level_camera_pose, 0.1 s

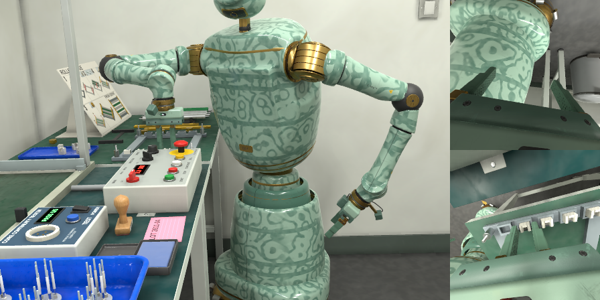R -197 364 1464, 0 100 0, -100 0 7, 27. L 334 680 1513, -59 77 24, -37 1 -93, 110. Base. Camera 1165, -1 25 97, 100 4 0
R451591616500600500400500507027 L583670628441577524463501407110 B500500500

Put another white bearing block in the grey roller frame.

R448585617500600500400500503031
